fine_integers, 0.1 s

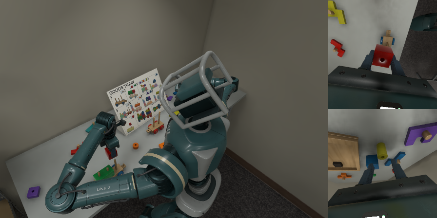R 355 -566 73, 15 -54 -83, 96 28 0, 49. L 351 182 171, 1 0 -100, -94 33 -1, 44. Base. Camera -111 532 938, 37 -65 -66, -83 -55 8
35505,-56598,7310,15782,20981,-4838,4944,35091,18184,17100,-18154,25578,-68,4424,0,0,0

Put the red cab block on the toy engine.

35504,-56594,7318,15782,20979,-4839,4944,33004,18590,16883,-19502,24684,-110,3502,-16,-10,0
